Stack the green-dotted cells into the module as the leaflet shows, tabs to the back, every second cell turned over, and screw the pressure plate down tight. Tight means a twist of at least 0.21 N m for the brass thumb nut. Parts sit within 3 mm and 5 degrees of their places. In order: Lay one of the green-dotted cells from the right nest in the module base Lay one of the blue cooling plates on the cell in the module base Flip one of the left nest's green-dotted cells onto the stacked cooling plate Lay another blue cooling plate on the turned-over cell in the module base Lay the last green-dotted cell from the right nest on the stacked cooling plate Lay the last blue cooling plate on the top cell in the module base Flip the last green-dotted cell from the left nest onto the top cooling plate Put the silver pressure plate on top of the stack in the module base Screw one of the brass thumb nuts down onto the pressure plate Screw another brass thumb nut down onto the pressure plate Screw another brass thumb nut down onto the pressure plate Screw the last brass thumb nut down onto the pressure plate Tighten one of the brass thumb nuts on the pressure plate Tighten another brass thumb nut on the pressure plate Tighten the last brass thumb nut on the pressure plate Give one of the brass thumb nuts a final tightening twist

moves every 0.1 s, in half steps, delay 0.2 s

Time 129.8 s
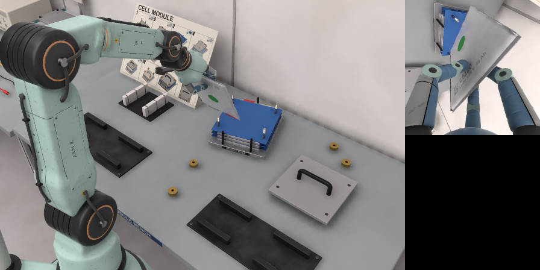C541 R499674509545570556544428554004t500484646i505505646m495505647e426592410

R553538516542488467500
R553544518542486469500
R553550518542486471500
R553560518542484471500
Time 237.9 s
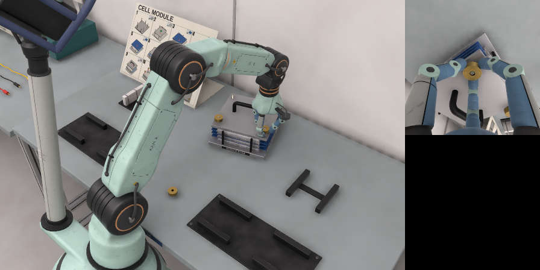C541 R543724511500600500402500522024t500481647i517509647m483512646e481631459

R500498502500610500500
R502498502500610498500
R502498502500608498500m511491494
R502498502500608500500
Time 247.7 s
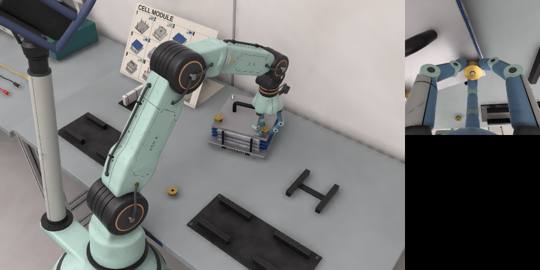C541 R544724511500600501502501400023t500481647i517510646m482510646e481631459

R498498498498602500500
R498498500500564500500
R498498500500524500500
hold
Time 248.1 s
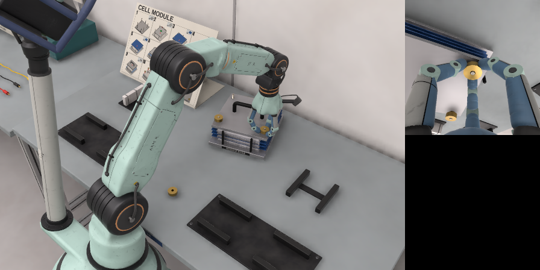C541 R544724511500600500438500421023t500481647i517510646m482510646e481631459

hold
R498498500500496500500t500509497i489496495m509492495
R498498500500484500500t500503499i496499499m503497499
R498498500500448500500t500499500i501500500m499501500
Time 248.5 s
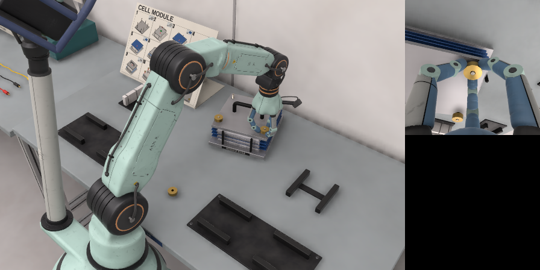C541 R544724511500600500437500422023t500481647i517510646m482510646e480631459

R498498500500410500500t500497500i503501500m498502500
R498500500498394500500t500495499i505502499m496503499
R500500498498390500500t500491499i508504499m493505499
R500502500500388502500t500493500i506503500m495503500
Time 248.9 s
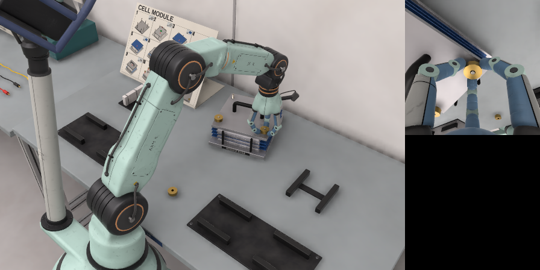C541 R543724511501600500489500401030t500478647i519511647m479512647e480630459

R500500500500392502500t500496500m498502500
R500500500500392500500
R500500500500390500500
R500500500500390500500
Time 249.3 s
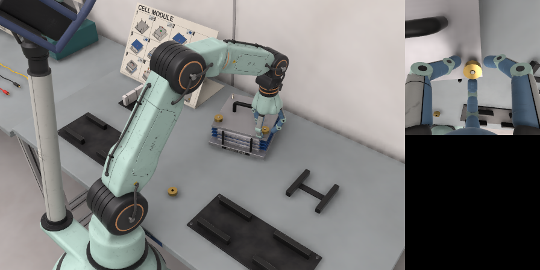C541 R543724511500600500567500426042t500471647i525514647m475515646e481631459

R502500500500390500500
R500500500500390500500
R500500500500392500500
R500500500500392500500
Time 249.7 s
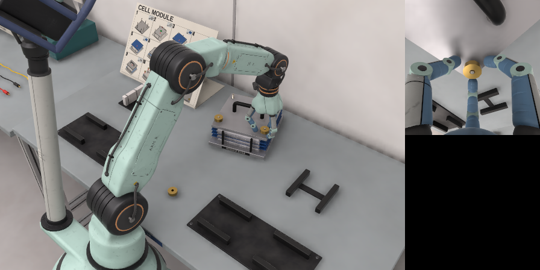C541 R543724511500600500600500500042t500471647i525514647m475515646e481631459

R500500500500392500500
R500500500500390500500
R500500500500390500500
R500500500500390500500
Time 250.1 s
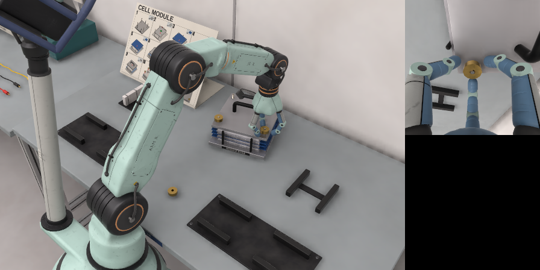C541 R543724511500600500567500574042t500471647i525514647m475515646e480630459

R500500500500390500500
R500500500498392500500
R500500500498392500500
R500500502500390500500
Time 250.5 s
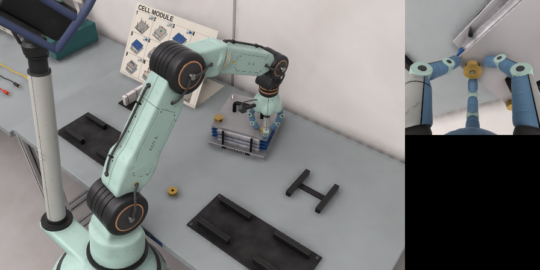C541 R543724511500600500490500600042t500471647i525514647m475515646e481631459

R500500500500392500500
R500500500500390500500
R500500500500390500500
R500500500500392500500
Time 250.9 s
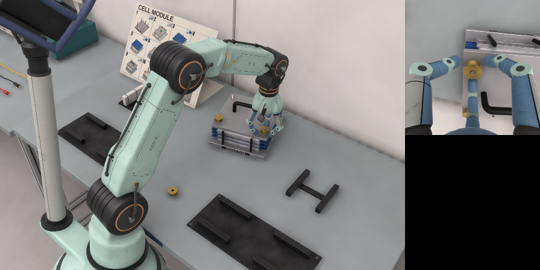C541 R543724511500600500426500568042t500471647i525514647m475515646e481631459

R500500500500392500500
R500500500500390500500
R500500500500398500500
R500500500500436500500
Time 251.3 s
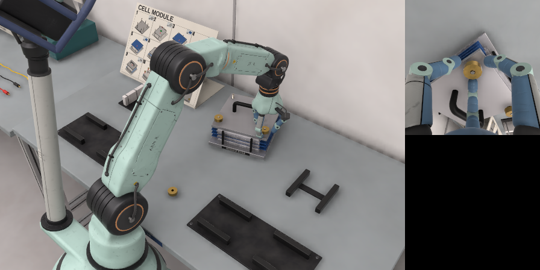C541 R543724511500600500400500491042t500471647i525514647m475515646e481631460

hold
hold
hold
Rt500505500i496498500m503498500
